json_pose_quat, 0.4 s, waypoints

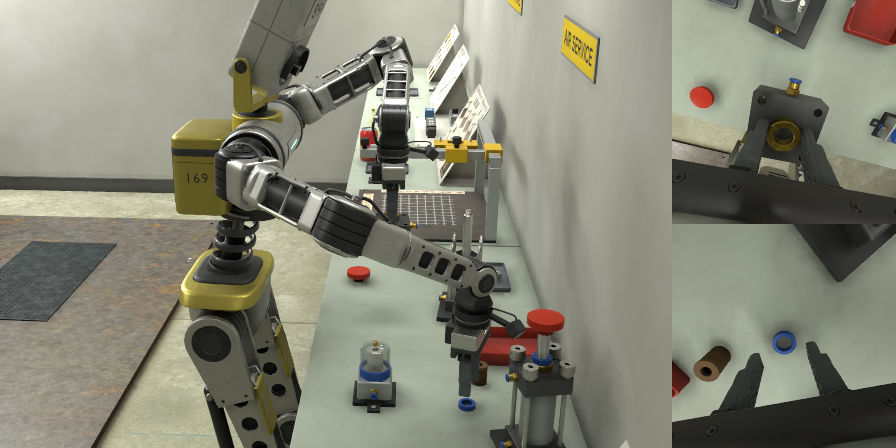R 476 -294 54, 0 0 -100, -28 -96 0, 50. L 314 65 247, -1 0 -100, 9 -100 0, 36. Base. Camera 388 -1694 865, -10 93 -34, 99 11 0
{"right": {"position": [0.476, -0.294, 0.054], "rotation": [0.001, -0.990, 0.141, -0.001], "gripper": 0.050}, "left": {"position": [0.314, 0.065, 0.247], "rotation": [0.001, -0.999, -0.045, 0.002], "gripper": 0.036}, "base": [0.000, 0.000, 0.000]}

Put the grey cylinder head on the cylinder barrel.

{"left": {"position": [0.356, 0.078, 0.286], "rotation": [0.001, -0.924, -0.384, 0.001], "gripper": 0.026}}
